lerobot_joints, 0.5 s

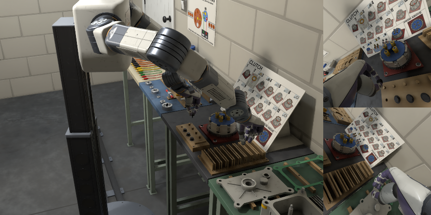R joints 103 51 -144 90 -39 13 129, 567 -296 1022, 1 0 -100, 71 70 1, 10, tips 15 34 124, 23 59 125, 6 59 126, -10 40 66, -21 39 59. L joints 50 17 -96 110 20 -112 129, 393 38 959, -1 -1 -100, -79 -61 1, 0, tips 15 -37 124, 16 -59 125, 7 -44 67, -10 -40 59, -21 -40 53. Torso joints 899. Base. Camera 291 -1412 1746, -2 89 -46, 100 1 -2
{"right_j1.pos": 103.2, "right_j2.pos": 51.3, "right_j3.pos": -144.4, "right_j4.pos": 90.3, "right_j5.pos": -38.6, "right_j6.pos": 12.9, "right_j7.pos": 129.2, "right_grip.pos": 10, "right_thumb_x.pos": 15.3, "right_thumb_y.pos": 34.2, "right_thumb_z.pos": 124.4, "right_index_x.pos": 23.2, "right_index_y.pos": 59.2, "right_index_z.pos": 125.0, "right_middle_x.pos": 6.0, "right_middle_y.pos": 59.3, "right_middle_z.pos": 125.6, "right_ring_x.pos": -10.1, "right_ring_y.pos": 40.0, "right_ring_z.pos": 66.0, "right_little_x.pos": -21.4, "right_little_y.pos": 39.2, "right_little_z.pos": 59.3, "left_j1.pos": 49.8, "left_j2.pos": 17.0, "left_j3.pos": -96.3, "left_j4.pos": 109.7, "left_j5.pos": 20.2, "left_j6.pos": -111.8, "left_j7.pos": 128.9, "left_grip.pos": 0, "left_thumb_x.pos": 15.1, "left_thumb_y.pos": -36.6, "left_thumb_z.pos": 123.9, "left_index_x.pos": 15.8, "left_index_y.pos": -58.8, "left_index_z.pos": 124.8, "left_middle_x.pos": 6.6, "left_middle_y.pos": -44.3, "left_middle_z.pos": 66.8, "left_ring_x.pos": -9.6, "left_ring_y.pos": -40.2, "left_ring_z.pos": 58.9, "left_little_x.pos": -21.2, "left_little_y.pos": -40.0, "left_little_z.pos": 53.4, "t1.pos": 898.6, "forward.pos": 0.0, "left.pos": 0.0, "turn_left.pos": 0.0}

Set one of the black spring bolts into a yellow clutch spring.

{"right_j1.pos": 103.0, "right_j2.pos": 51.3, "right_j3.pos": -144.4, "right_j4.pos": 90.3, "right_j5.pos": -38.6, "right_j6.pos": 12.8, "right_j7.pos": 129.1, "right_grip.pos": 10, "right_thumb_x.pos": 16.1, "right_thumb_y.pos": 34.7, "right_thumb_z.pos": 124.4, "right_index_x.pos": 23.2, "right_index_y.pos": 59.2, "right_index_z.pos": 125.0, "right_middle_x.pos": 6.0, "right_middle_y.pos": 59.3, "right_middle_z.pos": 125.6, "right_ring_x.pos": -10.1, "right_ring_y.pos": 40.0, "right_ring_z.pos": 65.5, "right_little_x.pos": -20.7, "right_little_y.pos": 39.3, "right_little_z.pos": 58.8, "left_j1.pos": 65.3, "left_j2.pos": 8.4, "left_j3.pos": -93.7, "left_j4.pos": 87.5, "left_j5.pos": 50.5, "left_j6.pos": -115.4, "left_j7.pos": 154.1, "left_grip.pos": 0, "left_thumb_x.pos": 17.0, "left_thumb_y.pos": -54.0, "left_thumb_z.pos": 117.1, "left_index_x.pos": 18.5, "left_index_y.pos": -42.5, "left_index_z.pos": 117.9, "left_middle_x.pos": 6.6, "left_middle_y.pos": -44.3, "left_middle_z.pos": 63.2, "left_ring_x.pos": -10.6, "left_ring_y.pos": -41.9, "left_ring_z.pos": 56.5, "left_little_x.pos": -21.3, "left_little_y.pos": -41.2, "left_little_z.pos": 50.9, "t1.pos": 899.9, "forward.pos": 0.0, "left.pos": 0.0, "turn_left.pos": 0.0}
